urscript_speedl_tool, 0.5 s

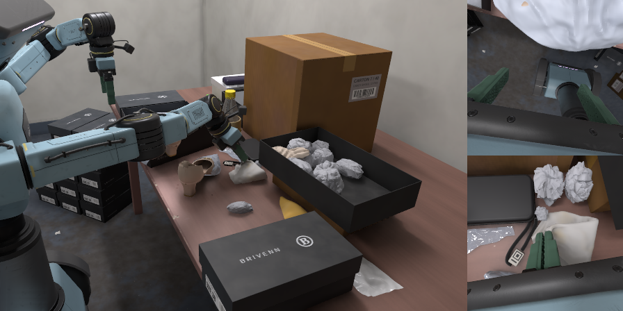R 41 557 1068, 54 83 17, 52 -16 -84, 2. L -383 385 1142, 0 100 0, 43 0 -90, 110. Camera 1268, 1 46 89, 100 -2 0

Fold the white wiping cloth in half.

speedl(in_tool([-0.014, -0.020, 0.031, -0.01, 0.00, -0.02]), a=5) # right
rq_move(254) # right
speedl(in_tool([0.000, 0.000, 0.000, 0.00, 0.00, 0.00]), a=5) # left
rq_move(0) # left
